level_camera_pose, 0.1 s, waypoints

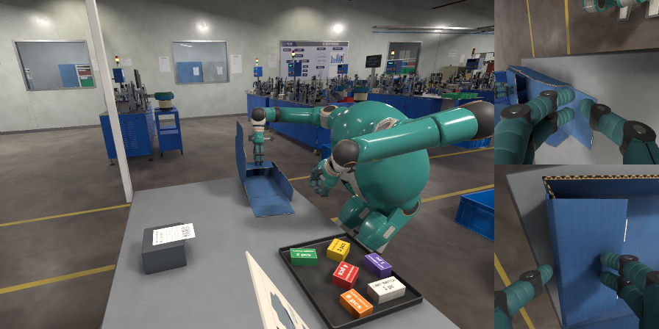R 37 415 1230, -5 98 -19, 17 -18 -97, 51, tips 0 -35 145, 12 34 147, -12 33 147. L 227 371 813, -12 71 70, 12 71 -70, 4, tips 0 11 146, 12 -10 147, -12 -10 147. Base. Camera 1304, -1 33 94, 100 3 0
R509604557495598481517482403051t500500500i500500500m500500500 L557593453488571570512571430004t500500500i500500500m500500500 B500500500

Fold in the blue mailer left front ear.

R509604558494598481515482403051t500499500i500501500 L557598458488571569512570430004t500500499i500501500
